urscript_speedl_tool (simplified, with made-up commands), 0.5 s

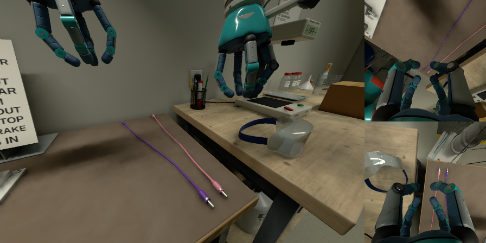R 120 45 242, 13 98 -18, -97 15 16, 32, tips 0 -23 123, 23 0 123, 0 23 123, -23 0 123. L -163 -11 242, 14 99 -5, -42 10 90, 32, tips 0 23 123, 23 0 123, 0 -23 124, -23 0 124. Base. Head 0 25. Camera 250, 0 43 91, 100 0 0

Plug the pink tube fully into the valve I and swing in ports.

right: speedl(in_tool([0.045, 0.044, 0.121, 0.38, 0.44, 0.07]), a=5)
right: rq_move(190)
right: set_thumb([0.000, 0.000, 0.000])
right: set_index([0.000, 0.000, 0.000])
right: set_middle([0.000, 0.000, 0.000])
right: set_ring([0.000, 0.000, 0.000])
left: speedl(in_tool([-0.031, 0.079, 0.056, -0.26, 0.23, 0.46]), a=5)
left: rq_move(191)
left: set_thumb([0.000, 0.000, 0.000])
left: set_index([0.000, 0.000, 0.000])
left: set_middle([0.000, 0.000, 0.000])
left: set_ring([0.000, 0.000, 0.000])
set_base([0.003, -0.002, 0.028])
set_head([0.00, 0.00])
